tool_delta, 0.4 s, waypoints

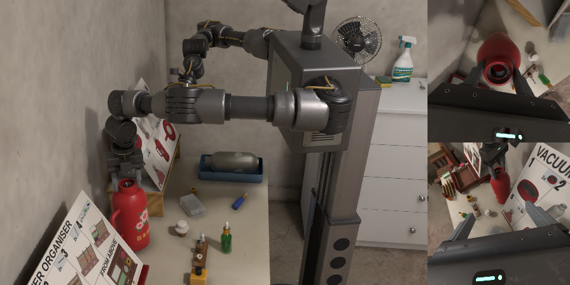R -136 733 1446, -34 61 -71, -90 0 43, 110. L -266 862 1209, 1 100 -1, 96 -1 27, 61. Base. Camera 1955, 1 50 87, 100 -1 0

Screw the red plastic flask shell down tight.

R500499499500500500500 L500500496500500488490 B500500500
